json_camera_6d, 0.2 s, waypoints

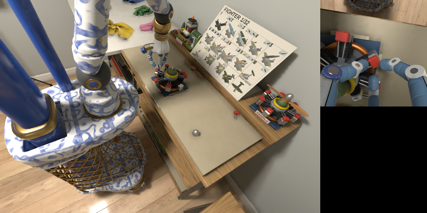R -11 -212 784, -10 60 79, -12 -80 59, 23, tips 0 -18 147, 17 10 147, -17 10 146. Base. Camera 1451, 10 -60 -80
{"arm": {"position": [-0.011, -0.212, 0.784], "rotation": [-0.988, 0.039, -0.153, -0.122, -0.800, 0.588], "gripper": 0.023, "thumb": [0.000, -0.018, 0.147], "index": [0.017, 0.010, 0.147], "middle": [-0.017, 0.010, 0.146]}, "base": [0.000, 0.000, 0.000]}

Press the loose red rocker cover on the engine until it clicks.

{"arm": {"position": [-0.013, -0.211, 0.785], "rotation": [-0.988, 0.038, -0.153, -0.122, -0.800, 0.588], "gripper": 0.014, "thumb": [0.000, -0.012, 0.147], "index": [0.013, 0.008, 0.147], "middle": [-0.013, 0.008, 0.146]}, "base": [0.000, 0.000, 0.000]}
